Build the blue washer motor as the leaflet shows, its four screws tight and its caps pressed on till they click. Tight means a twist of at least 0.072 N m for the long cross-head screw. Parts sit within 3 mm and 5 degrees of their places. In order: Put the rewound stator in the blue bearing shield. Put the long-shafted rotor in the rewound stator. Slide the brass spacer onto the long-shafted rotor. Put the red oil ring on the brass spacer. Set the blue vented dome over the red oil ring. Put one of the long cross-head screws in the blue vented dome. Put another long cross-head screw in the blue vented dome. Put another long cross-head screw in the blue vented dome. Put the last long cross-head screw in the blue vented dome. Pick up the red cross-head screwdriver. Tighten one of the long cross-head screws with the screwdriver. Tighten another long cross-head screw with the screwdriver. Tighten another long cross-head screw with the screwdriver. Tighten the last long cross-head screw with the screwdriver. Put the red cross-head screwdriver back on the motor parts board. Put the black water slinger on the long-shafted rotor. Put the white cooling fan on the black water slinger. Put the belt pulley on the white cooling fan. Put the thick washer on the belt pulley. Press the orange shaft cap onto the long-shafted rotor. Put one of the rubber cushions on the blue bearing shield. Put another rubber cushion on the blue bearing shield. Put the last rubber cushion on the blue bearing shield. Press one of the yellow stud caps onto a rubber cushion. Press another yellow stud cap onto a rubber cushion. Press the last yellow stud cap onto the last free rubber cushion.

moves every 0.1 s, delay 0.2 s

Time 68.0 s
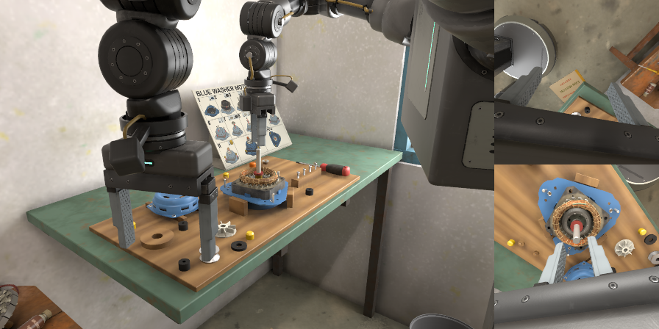C518 R505561480500600500531500405033e542468523 L474557347500600500404500529096e474462292

R502500502 L500500503 B500500449
R502501503 B500500440
L501499503 B500500439
B500500443
R500499499 B500500454
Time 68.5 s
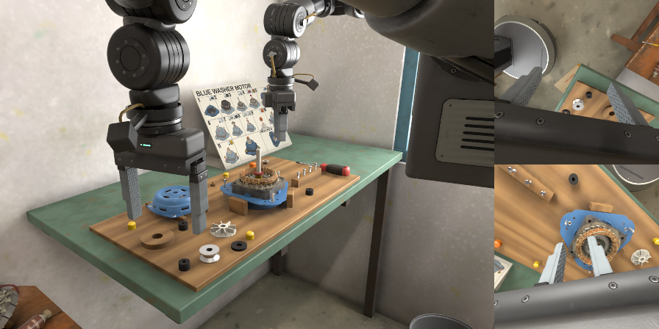C518 R528562497500600500511500401033e568468530 L469557373500600500412500548096e460462316

B500500470
R499499498 L499500498
R498499498 L499500497
hold
hold
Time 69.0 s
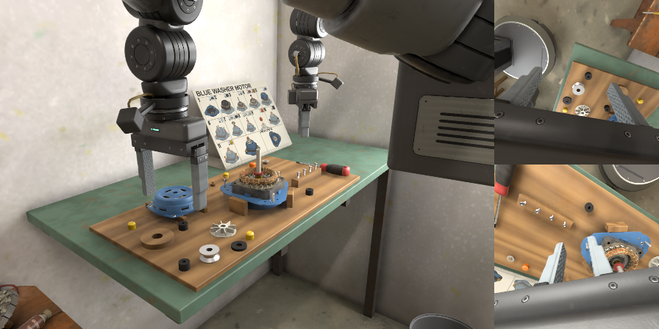C518 R536561501500600500504500400033e583468532 L469557382500600500416500554096e454462329

L501500501
hold
hold
hold
R498500499500499500540 L499501501
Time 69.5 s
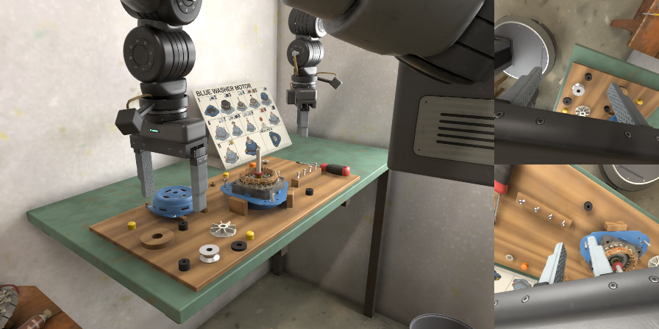C518 R536561501500600500504500400033e582468532 L469557382500600500416500554096e454462328

R489500497500497501540 L497504509501500499500
R478500494499493503540 L494508520502501499500
R462500490499488504540 L489513534503502498500
R450501487498485505537 L484517544504502497500
R444501484498483506500 L483520550505502496500
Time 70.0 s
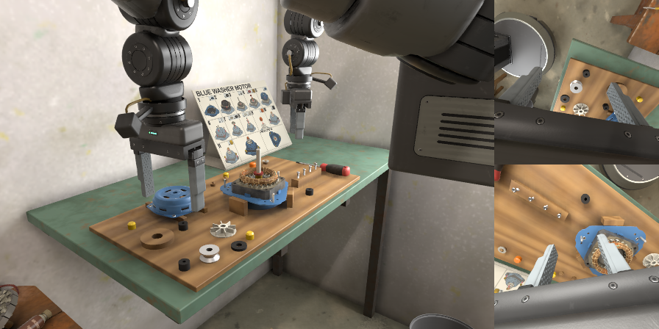C518 R528561499497600499514500401074e577468530 L467560389502600502417500555096e453465334

R444500484498482507500e467502482 L483521550505502497500
R444500484498482507500e467502480 L484520550506502497500
R444501485498482507500e469503480 L484519551506502497500
R446508485498483507500 L483519551506502497500
R450517486498484506500 L482519551505502497500e506518540
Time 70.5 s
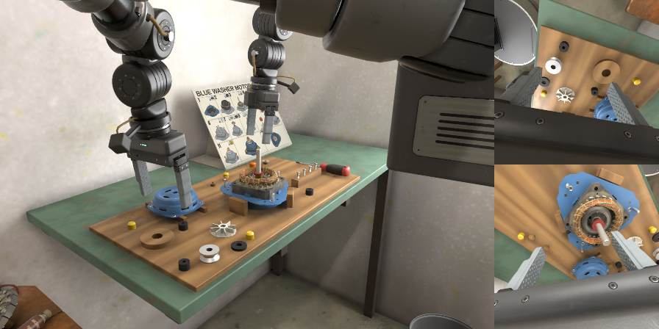C518 R499562491488599493543499410096e559470520 L458570414509599510419501558096e452475351

R453527486497485505500 L482520551505501497500e508519540
R455532487496486505500 L483520552505501497500
R455534487496486505500 L484520551506502498500
R456533487497486505500 L484519551506502498500
R456533487497486505500 L483520550505502497500
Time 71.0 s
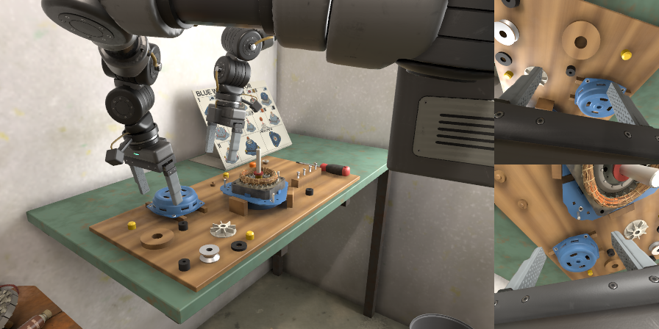C518 R473576483482597482568498426096e543482508 L449581443516597519421501561096e457486373

R459532488497487505500 L483519547505502497500
R473524493498492503500 L489514533e527523539
R489514498500497502500 L495507517e514511518
R499506500 L499501504501500501500e503502504
R501503499 L500499500
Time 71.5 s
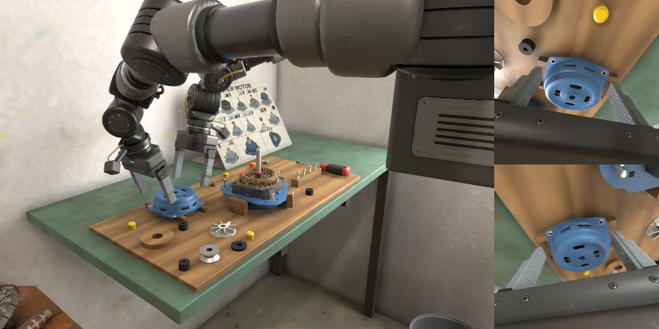C518 R459588479481595476578500437096e532496492 L443589459520595523422501563096e469499394

hold
R500502500
hold
hold
hold
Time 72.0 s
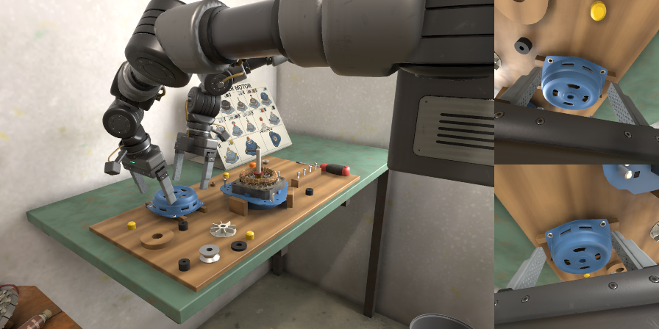C518 R459589479480595476578500437096e532497492 L443589459520595524422500563096e469499394

hold
R500505500 L501505500
R500511499 L501511501
R499519498 L502519502
R498522498 L503523503
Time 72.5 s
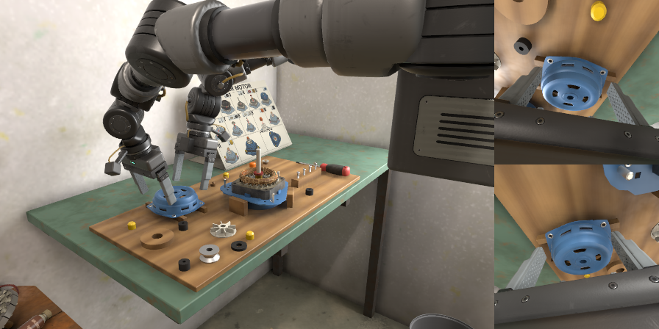C518 R459591478480595476578500437096e532498492 L443591459519595524422500563096e470501395

R498518495 L504518504
R496510494 L504510505
R495503494 L505503506
R496501494 L505501505
R496501495 L504501505
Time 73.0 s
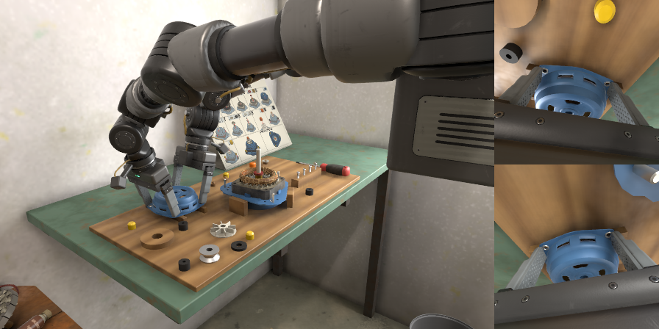C518 R457597476481595476578500437097e530504487 L445597461519595524422500563097e474507398

R496501495 L504501505
L504501505501501499500
R496501495499500501500
hold
R497501495
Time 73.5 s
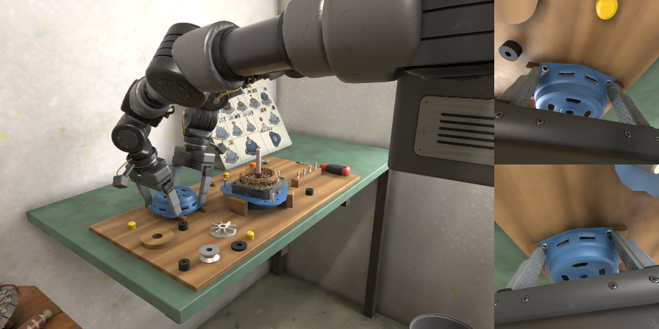C518 R457598476481595477577500437098e529505485 L445598461519595523422500563098e475508399

L505501504
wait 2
R497495495 L505495504
R498488495 L506488504
R502480497 L510480505
R508476497499499501500 L516477506501499499500
R513475499499498501500e512474523 L521475507
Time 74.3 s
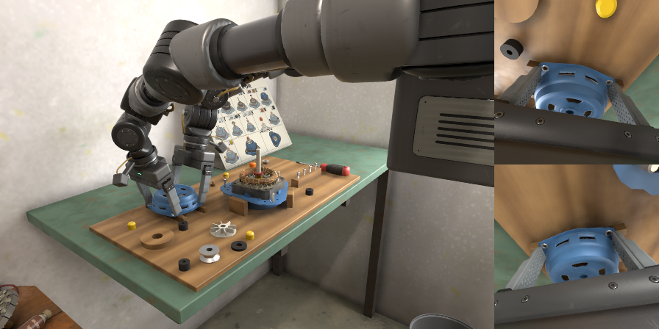C518 R458594476481596477577500437098e530501488 L446594462519596523422500563098e472503398

R516476499 L524476508502499499500
R517477500498498501500 L525477508502499499500
R516477500498498501500 L525477508
R517477500498498501500 L524477507501499498500
R517477499498498501500 L525477507
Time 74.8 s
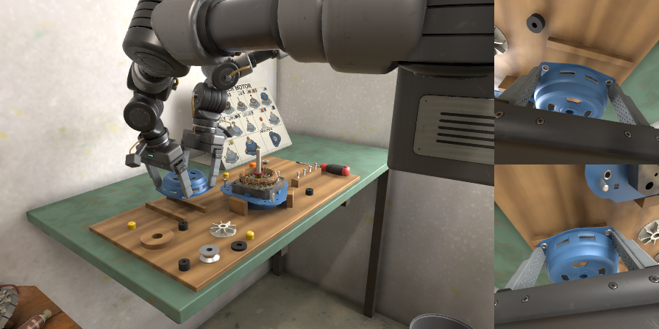C518 R466583479482596477579500439098e537490500 L455583463517596524420500560098e468493393

R517477499498497501500 L525477507502499499500
R517477500 L524477508502499499500
R517477500499497501500 L524478508
R517477500 L524477508501499499500
R517477499498497501500 L524477507501499499500
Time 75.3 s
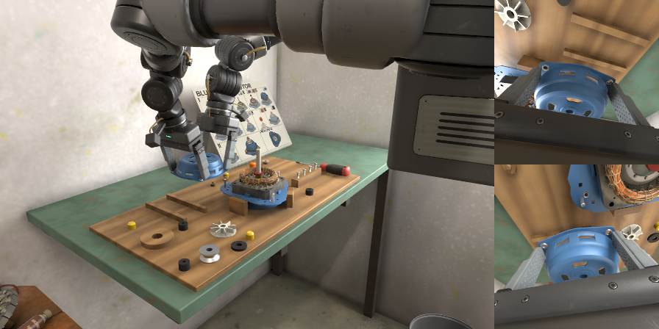C518 R476572481482596476581500441099e545481510 L465572465517596524418500558098e466486390

R517477499 L524477507502499499500
R517478499498497501500e517482511 L524478507502499499500
R518479500 L525479508502499499500e503486501
R520483500499497500500 L527482508502499499500
R522487501498497500500 L529487509502499499500
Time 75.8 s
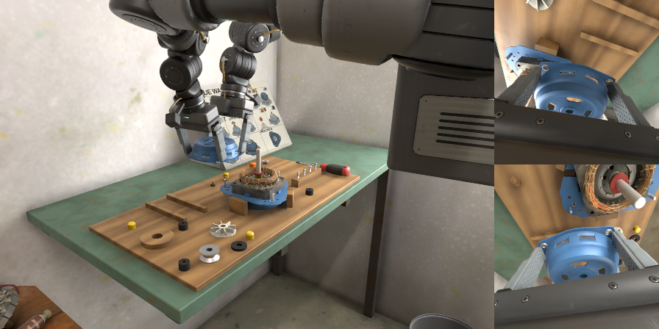C518 R486562483483596476583501444099e554472516 L475562467516596525416500555098e467479390

R523492501498497501500 L531492509501499499500
R525496502498497501500 L532496509501499499500
R525498502498496501500 L532498510502498499500
R526498502 L533498510502498499500
R526498501499497500500 L533498509502499499500
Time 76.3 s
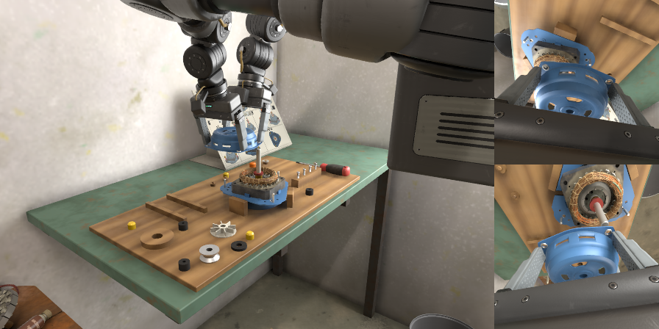C518 R497559486484595475585500447099e564469523 L487559470515596525414500552098e469477393

R525499501499497500500 L532499509502499499500
R518505499498497501500 L524504507502499499500
R509509498 L515508506
R502508496 L508507505
hold
